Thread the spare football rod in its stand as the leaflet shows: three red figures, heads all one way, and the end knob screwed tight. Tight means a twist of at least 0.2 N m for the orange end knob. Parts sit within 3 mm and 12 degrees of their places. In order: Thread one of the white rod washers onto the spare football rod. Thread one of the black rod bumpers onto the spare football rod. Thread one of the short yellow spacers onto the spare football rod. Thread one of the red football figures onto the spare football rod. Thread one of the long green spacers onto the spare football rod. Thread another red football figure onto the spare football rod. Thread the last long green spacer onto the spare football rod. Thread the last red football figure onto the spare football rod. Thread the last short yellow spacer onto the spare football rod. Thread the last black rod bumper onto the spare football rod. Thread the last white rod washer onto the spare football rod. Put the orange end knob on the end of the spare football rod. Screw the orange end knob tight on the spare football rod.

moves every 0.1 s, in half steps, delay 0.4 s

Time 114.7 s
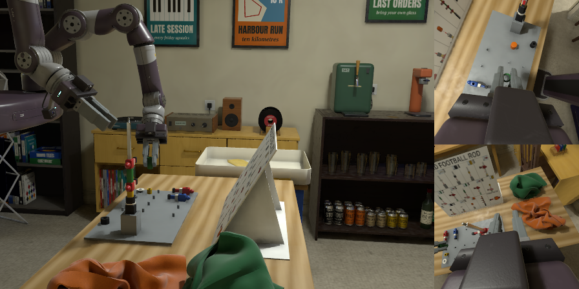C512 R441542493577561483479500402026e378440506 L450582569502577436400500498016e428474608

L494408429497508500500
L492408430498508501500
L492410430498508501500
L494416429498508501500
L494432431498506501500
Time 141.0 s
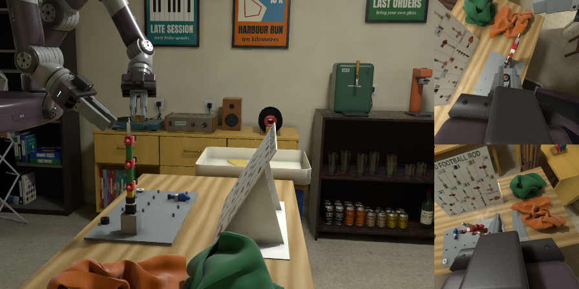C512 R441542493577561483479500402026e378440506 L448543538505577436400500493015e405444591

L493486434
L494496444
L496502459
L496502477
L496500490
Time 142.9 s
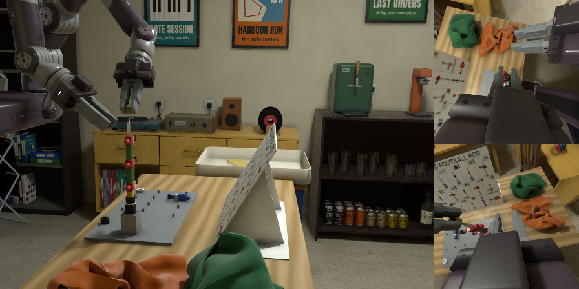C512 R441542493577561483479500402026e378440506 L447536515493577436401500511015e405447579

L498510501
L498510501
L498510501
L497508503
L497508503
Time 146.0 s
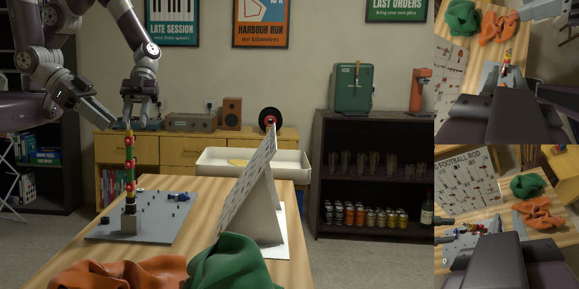C512 R441542493577561484479500402026e378440506 L448547531494576436400501509040e410450584

L457596484502490499500
L457596484500490497500
L457596484500490500500
L460594484500490500500
L461590486499492498500
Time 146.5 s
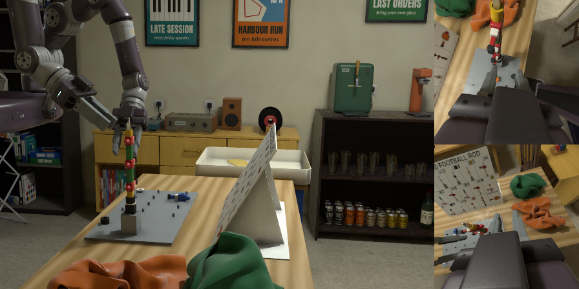C512 R441542493577561483479500402026e378440506 L439571535498577436400500503040e416460583

L470568489499494498500
L481542493
L489520496502496499500
L494508500
L497502500
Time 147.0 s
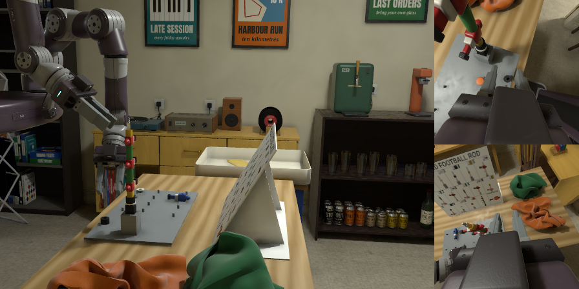C512 R441542493577561483479500402026e378440506 L428596530503576436400500495040e420481572

hold
hold
hold
L497516503
L495536504
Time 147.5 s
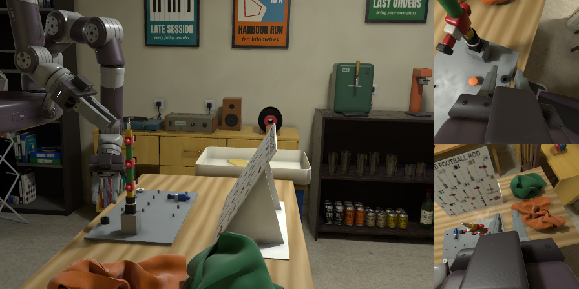C512 R441542493577561483479500402026e378440506 L426601529505577436400500493040e420487569

L495550504
L495552504
L497540503
L497522503
L497510503
L498504501
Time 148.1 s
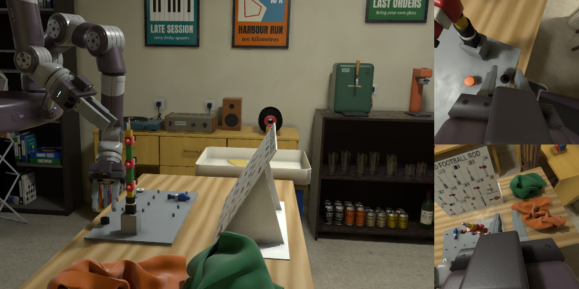C512 R441542493577561483479500402026e378440506 L426608529505577436400500493040e421494568

hold
hold
L498500501500500500477
hold
L498498501
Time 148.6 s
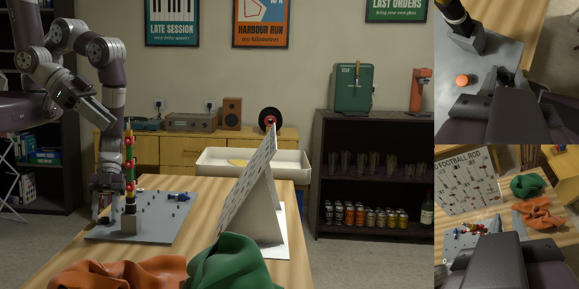C512 R441542493577561483479500402026e378440506 L426614530505577436400500493040e421501568

hold
hold
L498498501500500500492
hold
hold
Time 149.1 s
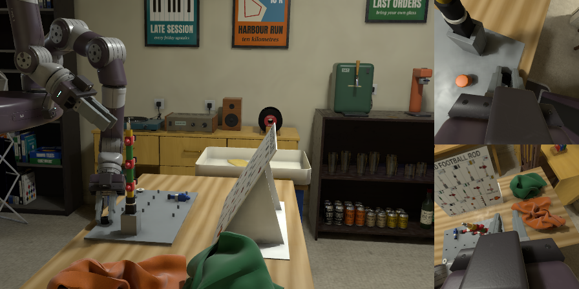C512 R441542493577561483479500402026e378440506 L426614529505577436400500493022e421501568

L498480501
L498458501
L498432501
L497412500
L497398500498502501500
Re498500501 L498394501e482400516
L504394502
L510396499
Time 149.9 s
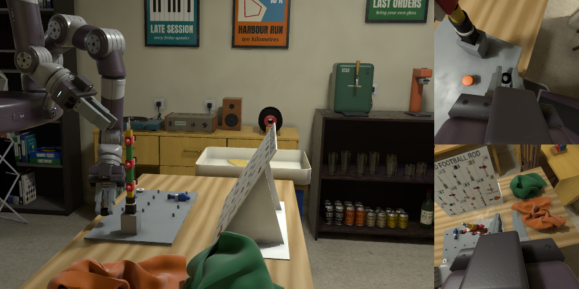C512 R441542493577561483479500402026e378440506 L426606530505577436400500492022e420492569

L517396498500504500500
L526398499500508500500
L534402500498510501500
L541404499498512501500
L547406499498512501500
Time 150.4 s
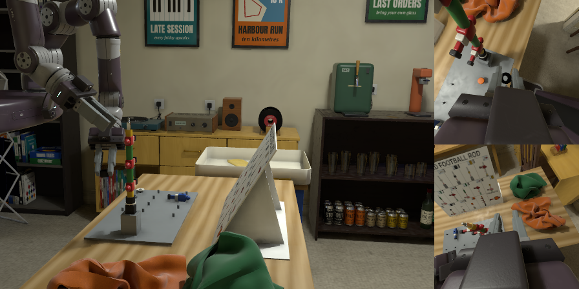C512 R441542493577561484479500402026e378440506 L427578530505577436400500493022e414466574

L550408496500512500500
L547416491500514500500
L540426479500514500500
L528448462500510500500
L516470449
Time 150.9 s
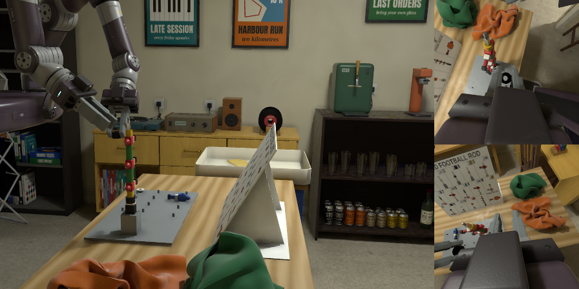C512 R441542493577561483479500402026e378440506 L437552529499576435400500502022e407448583

L506488449
L499498462
L497502479
L498500491
hold
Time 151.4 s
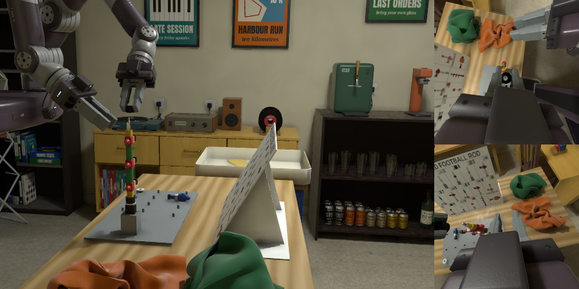C512 R441542493577561483479500402026e378440506 L447536521493577436401500511022e405445582

hold
hold
L497500500
L496506498
L497510500
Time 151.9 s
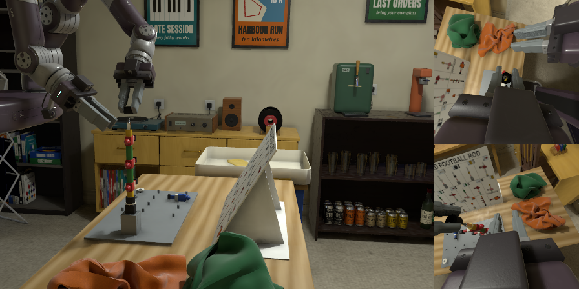C512 R441542493577561483479500402026e378440506 L447536515493577436401500511022e405447579

L497510500
L498508501
L498510501
L498510501
L497508503
L497508503
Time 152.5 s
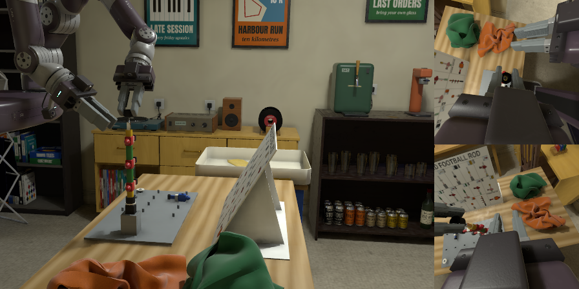C512 R441542493577561483479500402026e378440506 L447538515493576436401500511022e406448579

L498510501
L498510501
L497508503
hold
hold
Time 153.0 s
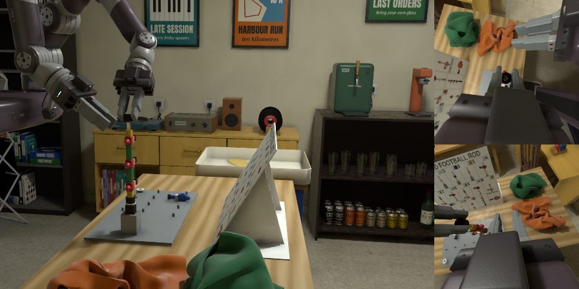C512 R441542493577561483479500402026e378440506 L447541515493577436401500511022e407449578

hold
L498504501
L498508501
L498510501
L498508501
L498506501
